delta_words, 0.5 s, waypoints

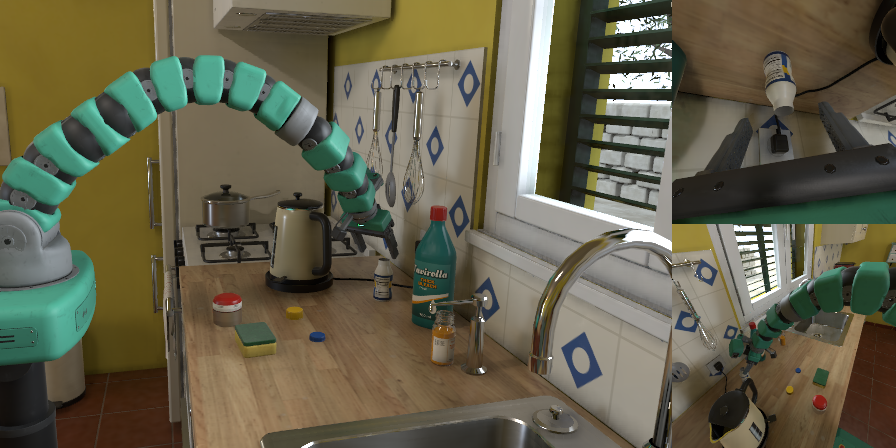R 110 362 1357, 33 82 47, -82 0 57, 79. Camera 496, 1 22 98, 100 -3 0

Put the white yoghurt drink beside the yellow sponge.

R right 19 down 68 away 24
